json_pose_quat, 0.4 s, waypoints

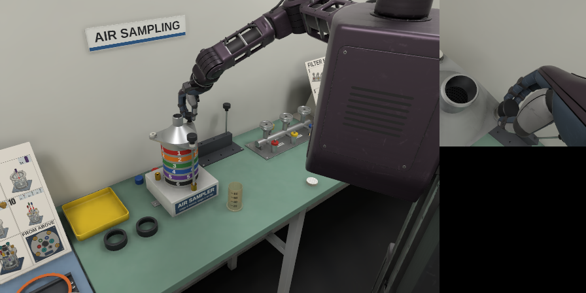R 539 -268 1025, -4 2 -100, 93 -36 -5, 21, tips 12 21 104, 20 55 105, 5 55 105, -9 34 52, -17 34 47. Base. Camera 47 478 1487, 39 -75 -54, -88 -47 1
{"arm": {"position": [0.539, -0.268, 1.025], "rotation": [0.019, -0.825, -0.564, 0.013], "gripper": 0.021, "thumb": [0.012, 0.021, 0.104], "index": [0.020, 0.055, 0.105], "middle": [0.005, 0.055, 0.105], "ring": [-0.009, 0.034, 0.052], "little": [-0.017, 0.034, 0.047]}, "base": [0.000, 0.000, 0.000]}

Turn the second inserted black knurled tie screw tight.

{"arm": {"position": [0.540, -0.269, 1.025], "rotation": [0.019, -0.944, -0.330, 0.006], "gripper": 0.005, "thumb": [0.016, 0.049, 0.093], "index": [0.017, 0.039, 0.099], "middle": [0.005, 0.042, 0.099], "ring": [-0.008, 0.034, 0.049], "little": [-0.018, 0.033, 0.044]}}
